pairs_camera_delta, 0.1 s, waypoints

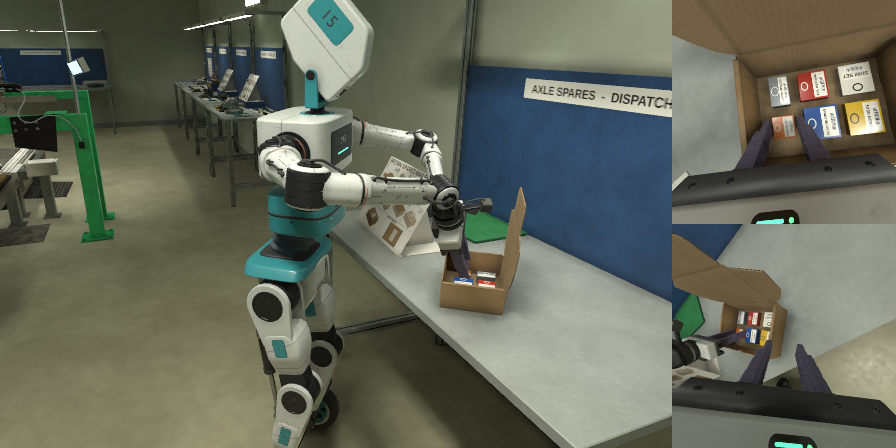R 320 101 1243, 36 66 66, -24 75 -62, 44. L 406 147 1569, 35 90 27, -27 37 -89, 46. Base. Camera 700, 0 -94 -34

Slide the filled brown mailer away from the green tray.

R: position x=+0 y=+1 z=+1 rotation rx=-0.3 ry=+0.1 rz=-0.1 grip=-4 | L: position x=+0 y=-1 z=+0 rotation rx=+0.0 ry=+0.0 rz=-0.1 grip=+3 | base forward=+0 left=+0 turn_left=+0.0
